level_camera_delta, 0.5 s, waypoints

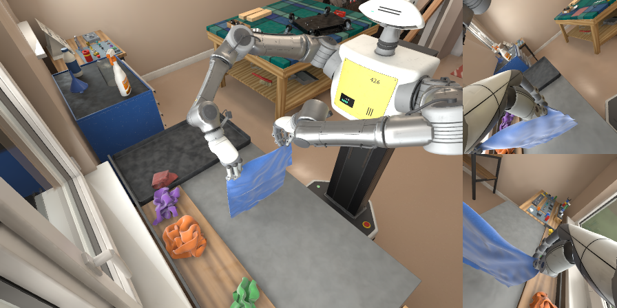R -44 725 612, 1 100 0, 58 -1 -82, 0, tips 18 44 133, 24 59 135, 6 58 134, -11 54 131. L 157 714 746, -2 100 2, 58 3 -81, 0, tips 17 -41 135, 24 -54 136, 6 -53 136, -11 -52 131. Base. Camera 1061, -5 72 70, 100 7 0

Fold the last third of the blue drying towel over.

R508497488500500500501t501516493i498488495m500496498r500501500 L509496488500500500500t503475490i497513494m499508495r500500500 B500500500
